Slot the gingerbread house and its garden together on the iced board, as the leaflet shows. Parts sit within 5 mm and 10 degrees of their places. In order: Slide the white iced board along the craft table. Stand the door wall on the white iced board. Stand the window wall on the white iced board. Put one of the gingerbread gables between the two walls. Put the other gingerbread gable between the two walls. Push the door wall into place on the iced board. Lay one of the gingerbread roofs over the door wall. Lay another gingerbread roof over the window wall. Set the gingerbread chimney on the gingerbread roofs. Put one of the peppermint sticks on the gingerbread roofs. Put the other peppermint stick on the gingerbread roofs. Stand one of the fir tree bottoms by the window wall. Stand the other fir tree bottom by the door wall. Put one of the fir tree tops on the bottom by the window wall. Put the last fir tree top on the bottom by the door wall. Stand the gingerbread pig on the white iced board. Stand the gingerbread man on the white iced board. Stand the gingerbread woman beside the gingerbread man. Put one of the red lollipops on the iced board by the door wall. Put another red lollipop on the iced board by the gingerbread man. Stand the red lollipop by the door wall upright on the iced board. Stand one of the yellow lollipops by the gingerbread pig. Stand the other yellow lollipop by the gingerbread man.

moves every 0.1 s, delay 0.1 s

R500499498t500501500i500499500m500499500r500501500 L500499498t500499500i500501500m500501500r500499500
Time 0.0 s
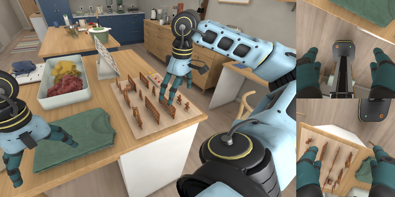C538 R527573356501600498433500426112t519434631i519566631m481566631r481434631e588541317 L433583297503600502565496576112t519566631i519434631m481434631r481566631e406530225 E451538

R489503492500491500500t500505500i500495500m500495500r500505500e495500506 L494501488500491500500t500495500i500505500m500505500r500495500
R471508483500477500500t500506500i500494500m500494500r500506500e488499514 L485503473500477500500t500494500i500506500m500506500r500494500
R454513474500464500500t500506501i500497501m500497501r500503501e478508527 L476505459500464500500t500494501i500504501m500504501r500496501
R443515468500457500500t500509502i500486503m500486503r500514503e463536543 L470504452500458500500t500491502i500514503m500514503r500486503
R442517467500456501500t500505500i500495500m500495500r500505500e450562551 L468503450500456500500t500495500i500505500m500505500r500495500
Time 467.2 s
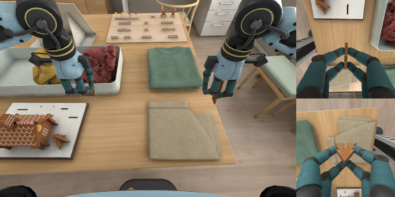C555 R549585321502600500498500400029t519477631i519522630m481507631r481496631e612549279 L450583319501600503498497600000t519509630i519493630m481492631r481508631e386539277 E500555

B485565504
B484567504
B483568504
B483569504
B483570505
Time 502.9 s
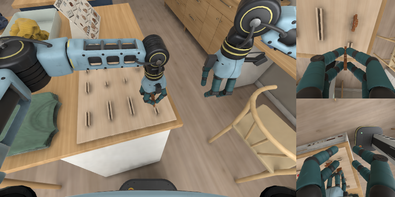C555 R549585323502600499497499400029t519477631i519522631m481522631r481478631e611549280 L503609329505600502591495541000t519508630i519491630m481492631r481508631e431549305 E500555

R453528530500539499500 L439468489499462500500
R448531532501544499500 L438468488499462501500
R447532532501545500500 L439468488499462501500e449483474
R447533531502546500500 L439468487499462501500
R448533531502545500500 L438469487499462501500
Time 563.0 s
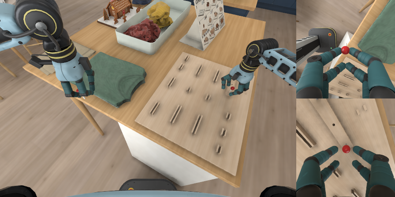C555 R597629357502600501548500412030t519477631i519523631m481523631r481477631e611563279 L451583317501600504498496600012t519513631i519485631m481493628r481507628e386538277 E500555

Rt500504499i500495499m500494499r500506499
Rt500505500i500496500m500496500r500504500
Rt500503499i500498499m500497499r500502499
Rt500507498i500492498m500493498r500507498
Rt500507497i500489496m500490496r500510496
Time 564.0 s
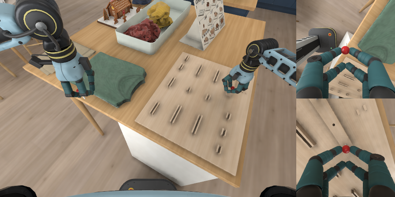C555 R597629357502600501548500412013t519486631i519516631m481507628r481493628e611563279 L451583317501600504498496600012t519513631i519485631m481493628r481507628e386538277 E500555

R500495499
R500491499
R500488499
R500480499
R500472499
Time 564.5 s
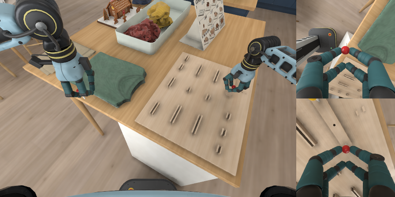C555 R598626357502600501548500412013t519486631i519516631m481507628r481493628e611562279 L451583317501600504498496600012t519513631i519485631m481493628r481507628e386538277 E500555

R495463496500501500500
R489457492500503500500
R477457483500507500500e508485492
R465461474500510500500e509487490
R457467467499513500500e508488491
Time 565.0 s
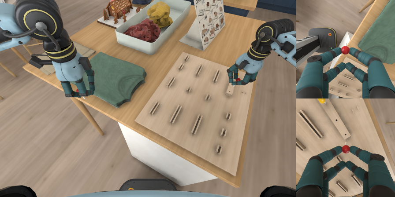C555 R593611354502600502544501410013t519486631i519515631m481507628r481493628e613558277 L451583317501600504498496600012t519513631i519485631m481493628r481507628e386538277 E500555

R454472464499514500500e506493492
R453473465499514501500e503495496
R452473466499514501500e501495499
R452473466499514501500e497494505
R452474466499514501500e495494508
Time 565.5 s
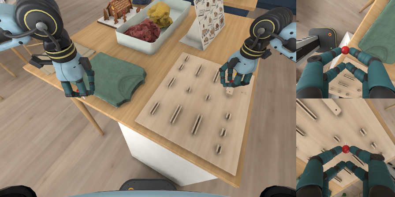C555 R574599341503600502525501403013t519486631i519515631m481507628r481493628e617554273 L451583318501600504498496600012t519513631i519485631m481493628r481507628e386538277 E500555

R452474465499514501500e494493510
R452474465499514501500
R452474464498514500500
R454476465498514500500
R467483474
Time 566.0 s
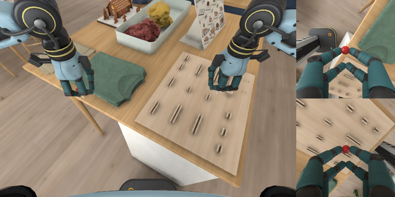C555 R555587327503600501505501400013t519486631i519515631m481507628r481493628e614550277 L451582318501600504498496600012t519513631i519485631m481493628r481507628e386538277 E500555

R482491485499505501500
hold
hold
hold
hold
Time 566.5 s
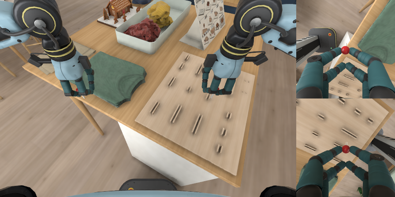C555 R549584322502600500499500400013t519486631i519515631m481507628r481493628e612549280 L451582318501600504498496600012t519513631i519485631m481493628r481507628e386538277 E500555

B500501499
B500504498
B501508496
B501513493
B502517490
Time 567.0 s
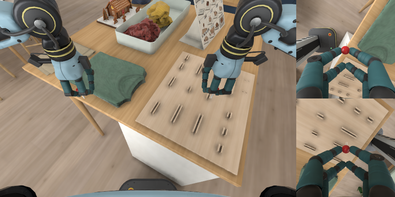C555 R549584322502600500499500400013t519486631i519515631m481507628r481493628e612549281 L451582318501600504498496600012t519513631i519485631m481493628r481507628e386538277 E500555

B502522487
B502526485
B502530483
B503534480
B504538478
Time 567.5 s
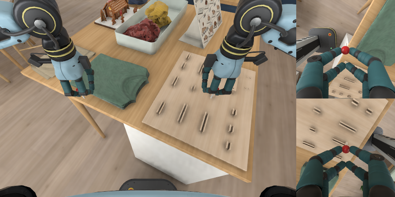C555 R549584322502600500499500400013t519486631i519515631m481507628r481493628e613549281 L451582318501600504498496600012t519513631i519485631m481493628r481507628e387538276 E500555

B505542476
B505545474
B505548472
B505552470
B506555468
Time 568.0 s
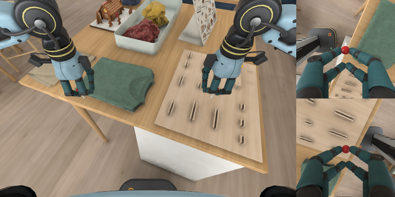C555 R549584322502600500499500400013t519486631i519515631m481507628r481493628e614549281 L451582318501600504498496600012t519513631i519485631m481493628r481507628e388538276 E500555

B506558466
B507560465
B507563464
B507565462
B508567461
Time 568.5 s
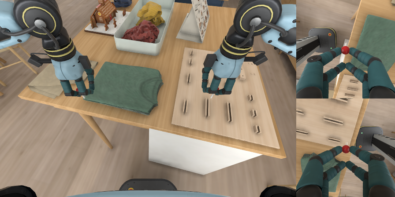C555 R549584322502600500499500400013t519486631i519515631m481507628r481493628e614549282 L451582318501600504498496600012t519513631i519485631m481493628r481507628e389538276 E500555

B508568460
B508570460
B508571459
B509572458
B509572458
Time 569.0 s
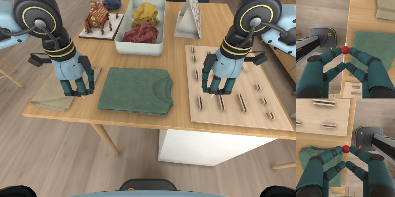C555 R549584322502600500499500400013t519486631i519515631m481507628r481493628e615549282 L451582318501600504498496600012t519513631i519485631m481493628r481507628e389538275 E500555

B508573458
B508573458
B509573457
B509572458
B508571458
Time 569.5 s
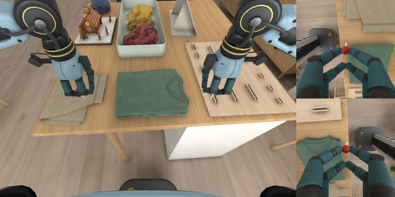C555 R549583322502600500499500400013t519486631i519515631m481507628r481493628e615549282 L451582318501600504498496600012t519513631i519485631m481493628r481507628e390538276 E500555

B508570459
B508569460
B508568461
R500500499 B507566462
B507564463
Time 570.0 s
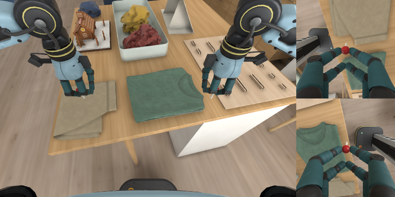C555 R549584322502600500499500400013t519486631i519515631m481507628r481493628e615549282 L451582318501600504498496600012t519513631i519485631m481493628r481507628e389538276 E500555

B507562464
B507559466
B506556467
B506553469
B505550471
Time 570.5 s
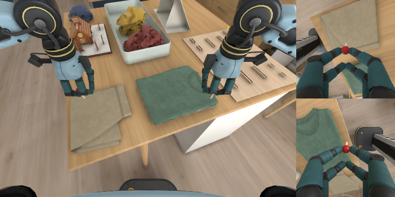C555 R549584322502600500499500400013t519486631i519515631m481507628r481493628e614549281 L451582318501600504498496600012t519513631i519485631m481493628r481507628e389538276 E500555

B505547473
B504543475
B504539477
B503536479
B503532482
